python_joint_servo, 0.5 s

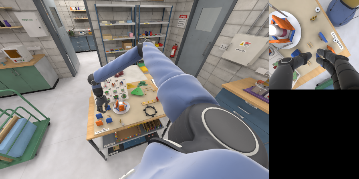R joints 97 36 -120 104 -63 -1 40, 733 -202 1022, 0 1 -100, -45 89 0, 14, tips 0 -19 177, 15 18 178, -15 17 178. Torso joints 933. Base. Camera 122 -63 1757, 57 -50 -65, -66 -75 0
arm.servo_j([1.690, 0.621, -2.098, 1.816, -1.100, -0.021, 0.702])
arm.gripper.move(0.014)
arm.move_thumb(0.000, -0.019, 0.177)
arm.move_index(0.015, 0.018, 0.178)
arm.move_middle(-0.015, 0.017, 0.178)
torso.move(0.933)
base.move(0.000, 0.000, 0.000)

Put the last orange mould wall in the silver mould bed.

arm.servo_j([1.691, 0.474, -2.142, 1.840, -1.043, -0.031, 0.209])
arm.move_thumb(0.000, -0.018, 0.177)
